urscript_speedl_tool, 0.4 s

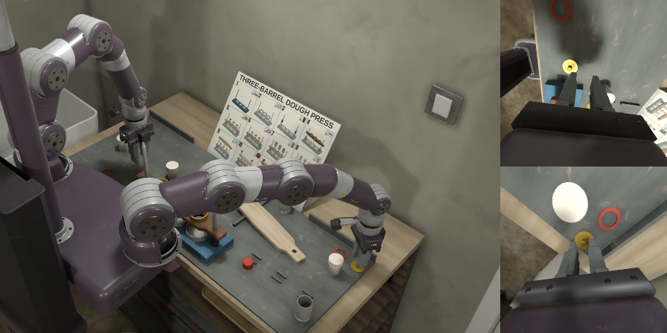R 351 1174 997, -1 100 0, -20 0 98, 22. L -303 1118 1340, 0 100 -1, 69 0 73, 28. Base. Camera 1226, 3 65 76, 100 -4 0

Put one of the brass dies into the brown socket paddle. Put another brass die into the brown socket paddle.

speedl(in_tool([0.000, -0.001, 0.000, 0.00, 0.00, 0.00]), a=5) # right
rq_move(196) # right
speedl(in_tool([-0.020, -0.072, 0.070, -0.01, 0.01, 0.00]), a=5) # left
rq_move(197) # left
set_base([0.000, 0.000, 0.000])
